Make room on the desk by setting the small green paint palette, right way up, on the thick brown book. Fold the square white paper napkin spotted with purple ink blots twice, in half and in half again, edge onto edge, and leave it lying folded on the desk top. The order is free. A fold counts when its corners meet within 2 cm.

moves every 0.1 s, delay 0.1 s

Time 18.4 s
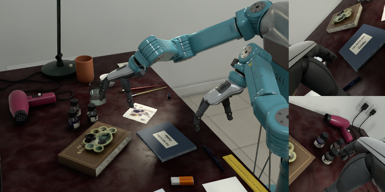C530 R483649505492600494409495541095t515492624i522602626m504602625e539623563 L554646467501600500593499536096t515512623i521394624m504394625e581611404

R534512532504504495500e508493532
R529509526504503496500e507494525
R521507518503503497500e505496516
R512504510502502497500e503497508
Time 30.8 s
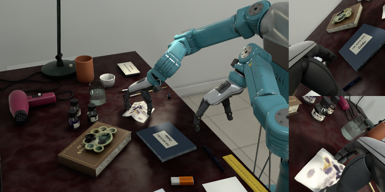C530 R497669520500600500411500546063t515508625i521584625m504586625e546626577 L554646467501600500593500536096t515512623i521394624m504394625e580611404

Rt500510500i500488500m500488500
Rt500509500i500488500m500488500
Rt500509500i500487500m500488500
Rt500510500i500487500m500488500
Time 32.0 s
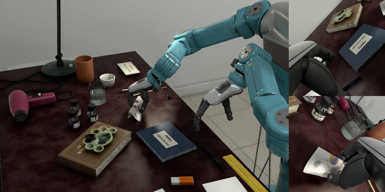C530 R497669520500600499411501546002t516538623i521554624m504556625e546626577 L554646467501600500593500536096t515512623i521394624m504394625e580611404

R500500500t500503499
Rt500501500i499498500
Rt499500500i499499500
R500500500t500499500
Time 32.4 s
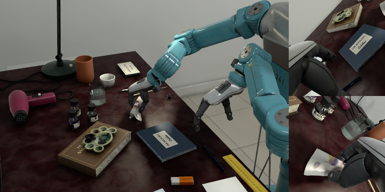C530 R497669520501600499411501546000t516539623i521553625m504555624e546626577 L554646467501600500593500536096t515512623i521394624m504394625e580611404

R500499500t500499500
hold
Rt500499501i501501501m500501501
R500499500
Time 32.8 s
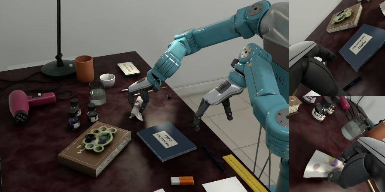C530 R497669520501600500411501546001t515538623i520553625m504555624e546625577 L554646467501600500593500536096t515512623i521394624m504394625e580611404

R500498500
R500498500i500499500m500499500
R500498500
R500498500
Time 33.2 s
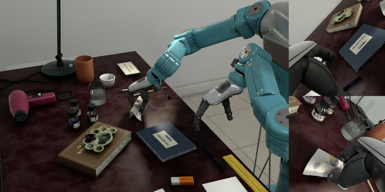C530 R497668520501600499411501546003t515537624i521554626m504555625e546625577 L554646467501600500593500536096t515512623i521394624m504394625e580611404

hold
R500499500
R500499500
R500499500
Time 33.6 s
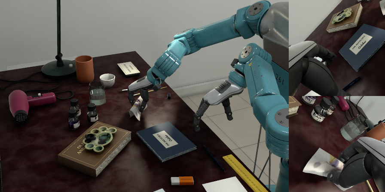C530 R497667520501600499411501546002t515537624i521553626m504554625e546625577 L554646467501600500593500536096t515512623i521394624m504394625e580611404

hold
hold
hold
hold
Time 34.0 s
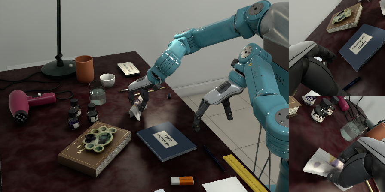C530 R497667520501600499411501546002t515537624i521553626m504554625e546625577 L554646467501600500593500536096t515512623i521394624m504394625e580611404

hold
hold
R500499500501501500500t500499500i500501500m500501500
R500499500501501501500t500495500i500507500m500506500
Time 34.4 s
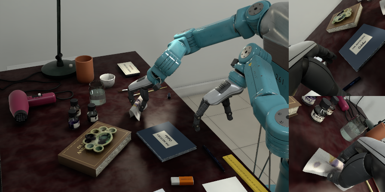C530 R497667520501600500411501546002t515537624i521553626m504554625e545625576 L554646467501600500593500536096t515512623i521394624m504394625e580611404

R500499500t500491500i500513500m500511500
R500499500t500490500i500513500m500512500
R500498500
hold
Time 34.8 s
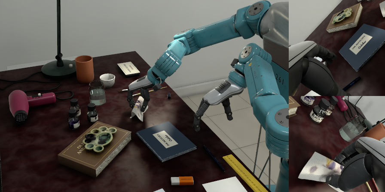C530 R497667520500600500412500547023t515528624i521566625m504566625e545625576 L554646467501600500593500536096t515512623i521394624m504394625e580611404

R500499500t500499500
R500499500
R500499500
R500499500
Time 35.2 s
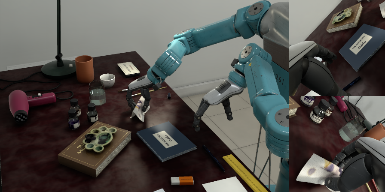C530 R497666520500600500412500547027t515526624i521568625m504568625e545625576 L554646467501600500593500536096t515512623i521394624m504394625e580611404

hold
hold
hold
R500498500
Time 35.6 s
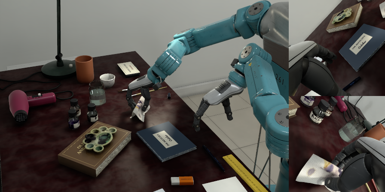C530 R497666520500600500412500547027t515526624i521568625m504568625e545625576 L554646467501600500593500536096t515512623i521394624m504394625e580611404

R500497500500500499500
R500497500
R500497500
hold
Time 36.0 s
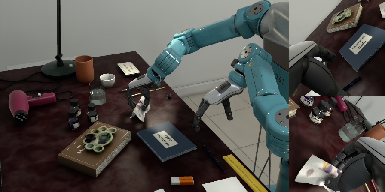C530 R497665520501600500412500547027t515526624i521568625m504568625e545624576 L554646467501600500593500536096t515512623i521394624m504394625e580611404

hold
hold
R499500500498499497500
R499499499496498493500
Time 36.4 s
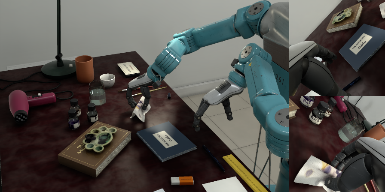C530 R497664520501600500412500547027t515526624i521568625m504568625e545624576 L554646467501600500593500536096t515512623i521394624m504394625e580611404

R500499499494498489500
R499499499493497488500
R499499499494497488500
R499499499495498491500
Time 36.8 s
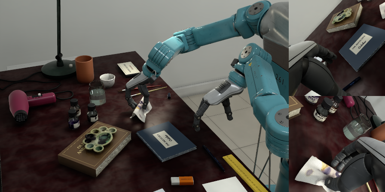C530 R497664519516598492412518543027t515526624i521568625m504568625e545623577 L554646467501600500593500536096t515512623i521394624m504394625e580611404

R500499499497499495500
hold
hold
hold
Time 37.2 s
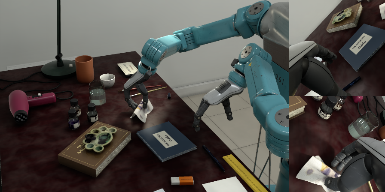C530 R497664519523597489412526541027t515526624i521568625m504568625e544623577 L554646467501600500593500536096t515512623i521394624m504394625e580611404

Rt500505500i500495500m500496500
hold
Rt500505500i500495500m500496500
Rt500504500i500495500m500495500
Rt500504500i500495500
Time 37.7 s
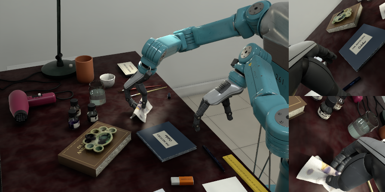C530 R497664519523597489412525541016t515531624i521562626m504563625e544623577 L554646467501600500593500536096t515512623i521394624m504394625e580611404

Rt500504500i500495500m500495500
Rt500504500m500495500
Rt500502500m500499500
Rt500504499i500496499m500499500
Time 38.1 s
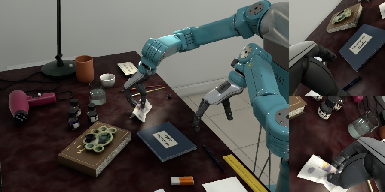C530 R497664519523597489412525541006t515536624i521557626m504558625e544623577 L554646467501600500593500536096t515512623i521394624m504394625e580611404

hold
hold
R500499500
Rt500501500
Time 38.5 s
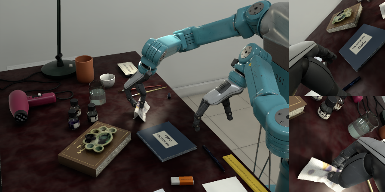C530 R497664519523597489412525541002t515538624i521554625m504557625e544623577 L554646467501600500593500536096t515512623i521394624m504394625e580611404

R500498500
R500498500i500499500m500499500
R500498500t500501500
Ri500498500
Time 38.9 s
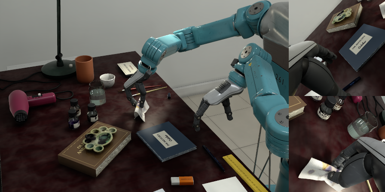C530 R497663519523597489412525541001t515539624i521553625m504557625e544622577 L554646467501600500593500536096t515512623i521394624m504394625e580611404

hold
Rm500499500
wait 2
R507496497498500494500t500501500e498495499
R514492493495500488500t500500501i499500500
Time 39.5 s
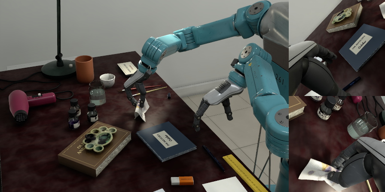C530 R499662518526596488413529541001t515538624i521553625m504556625e544622577 L554646467501600500593500536096t515512623i521394624m504394625e581611404

R516490492493500486500
R516492493493500484500t500501500i500499500e496495498
R511496495493500484500m500499500e495492499
R506500497493500484500i500498500e496494499
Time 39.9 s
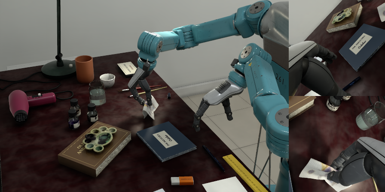C530 R505659515546586479422551537001t515538625i521553626m504555625e543619576 L554646467501600500593499536096t515512623i521394624m504394625e581611404

R504502498492500484500e497495498
R503503498493500485500e497495498
R498505501495500488500
R493506503496500492500
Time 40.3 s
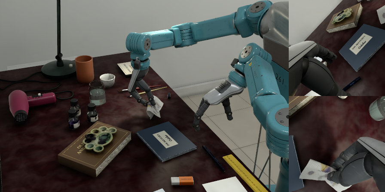C530 R507660514563572471435569531001t515538625i521552626m504555625e541618575 L554646467500600500593500536096t515512623i521394624m504394625e581611404

R489507505
R487507507
R487507507500500500500
R488507506
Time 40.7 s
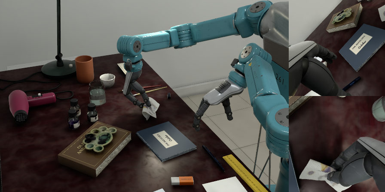C530 R502662517565569469437572529001t515538625i521552626m504555625e540618573 L554646467501600500593500536096t515512623i521394624m504394625e581611404

R489508505
R491508504
R492508504
R492507504
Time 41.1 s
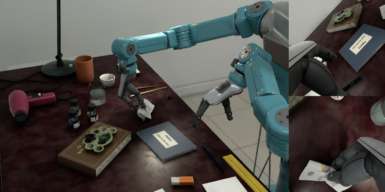C530 R498666519565569469437572529001t515538625i521552626m504555625e540618571 L554646467501600500593500536096t515512623i521394624m504394625e581611404

R495504502
hold
R500500500
hold
hold
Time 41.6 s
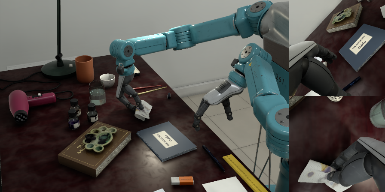C530 R497667519565569470437572530001t515538625i521552626m504555625e539618571 L554646467501600500593500536096t515512623i521394624m504394625e581611404

R499500500503500506500
R498499501506500513500t500499500i500501500m500502500
R498499501508500516500t500493500i500509500m500508500
R498500501508500516500t500488500i500515500m500513500
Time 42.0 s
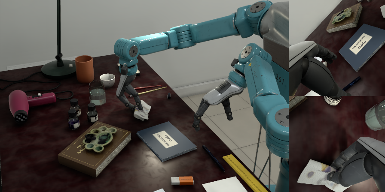C530 R496667520556578474429562533002t515537625i521553626m504556625e540618573 L554646467501600500593499536096t515512623i521394624m504394625e581611404

R498500501507500516500t500488499i500515500m500512500
R498500501507500516500
R498501501508500516500t500497500i500506500
R498502501508500516500i500505500
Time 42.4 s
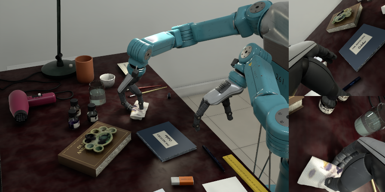C530 R494667520536592483417540539028t515525624i521566625m504569625e542618577 L554646467501600500593500536096t515512623i521394624m504394625e581611404

R498501501507500516500
R498501501507500516500i500504500
R499501500508500516500e501500502
R501500500508500516500i500499500
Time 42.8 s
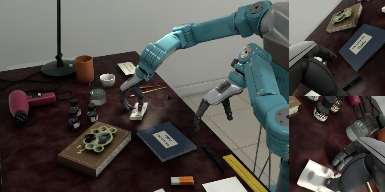C530 R492668521510599495410511542031t515525625i521571625m504569625e544619578 L554646467501600500593499536096t515512623i521394624m504394625e581611404

R502499499507500516500
R502500499507500515500
R502502499505500511500i500499500
R501503499503500506500
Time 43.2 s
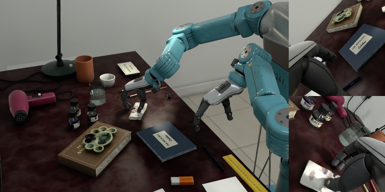C530 R492668521489599505410488542030t515525625i521570625m504569625e544621578 L554646467501600500593499536096t515512623i521394624m504394625e581611404

R501503499
hold
Rt501499500
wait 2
R500500501t501492500i500506500m500506500
R500496501t501485500i500511500m500511500
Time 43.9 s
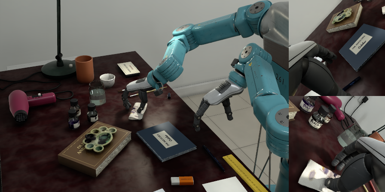C530 R492668521487599506410486542030t515525624i521570625m504570625e544621578 L554646467501600500593500536096t515512623i521394624m504394625e581611404

R499486500499497497500t501477499i500515500m500515500
R499478500498493494500i500513500m500513500
R499480502499488493500t500493500
R500485503499484494500t499501501i500503500
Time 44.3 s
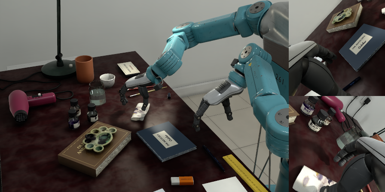C530 R492663521491600504408491538065t516505624i521585625m504585625e544619579 L554646467501600500593500536096t515512623i521394624m504394625e581611404

R500492503500482496500
R501496503501481497500
R501499503501481497500t500501500
R501499503501481498500
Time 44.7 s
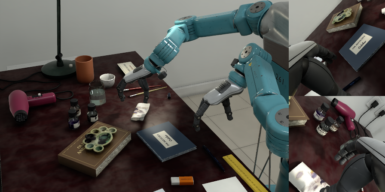C530 R493659523498600503401497510068t515505625i521588625m504588625e547613588 L554646467501600500593499536096t515512623i521394624m504394625e581611404

R501499503501482498500
R501500503501482497500e506488513
R501500503501482497500
R501499504501481498500
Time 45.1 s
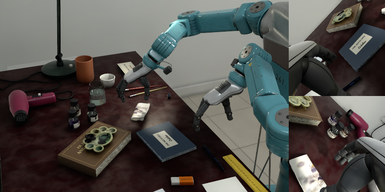C530 R493658524500600505401501483067t515506625i521588625m504588625e550609593 L554646467501600500593499536096t515512623i521394624m504394625e580611404

R501499503501481498500
R501499503501481497500
R501499503501482497500
R501499503501482498500
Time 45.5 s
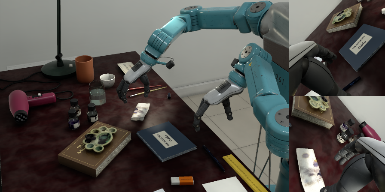C530 R494658525502600507410505457067t515506625i521588625m504588625e552606596 L554646467501600500593500536096t515512623i521394624m504394625e580611404

R501499503501481498500
R501499503502481497500
R501500503502481497500
R501500503501481498500
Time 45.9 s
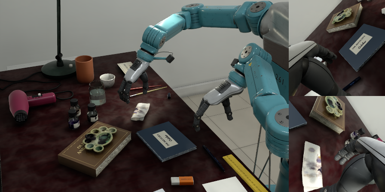C530 R494658527504599510425510434067t515506625i521588625m504588625e552605597 L554646467501600500593500536096t515512623i521394624m504394625e580611404

R501499503501482498500
R502499503501482497500
R502500502502481497500
R501500503502481498500
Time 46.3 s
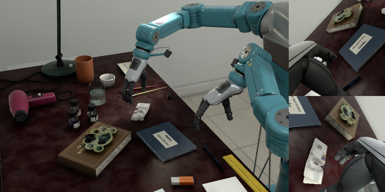C530 R495657528504599513446513417067t515506625i521588625m504588625e552605596 L554646467501600500593500536096t515512623i521394624m504394625e580611404

R501499503501481498500
R502499503501482497500
R501500502501485498500
R501500502501489499500
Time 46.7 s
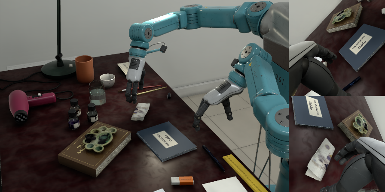C530 R496657529504599515470516406067t515506625i521588625m504588625e550605594 L554646467501600500593500536096t515512623i521394624m504394625e580611404

R501500501501493499500
R500500500
hold
hold
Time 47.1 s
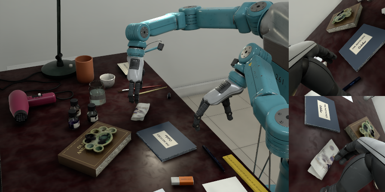C530 R496657530503599517479517404067t515506625i521588625m504588625e549606593 L554646467501600500593500536096t515512623i521394624m504394625e580611404

hold
R503503500500501500500t500494500i500506500m500506500
R506506500t500492500i500509500m500508500
R507508500t500493500i500507500m500507500
R506509499501501500500
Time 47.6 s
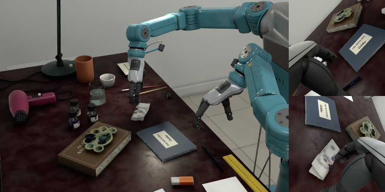C530 R497659530503599517478517404080t515500625i521595625m504594625e550606594 L554646467501600500593500536096t515512623i521394624m504394625e580611404

R504510499
R503511499
R501512500e500500500
R500512500
